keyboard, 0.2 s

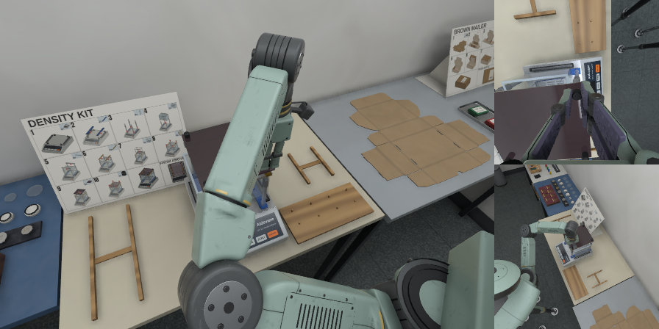R 55 448 401, 0 100 0, 28 0 -96, 13. Base. Camera 1542, 1 76 65, 100 -1 0

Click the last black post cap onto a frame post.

> f2 x12
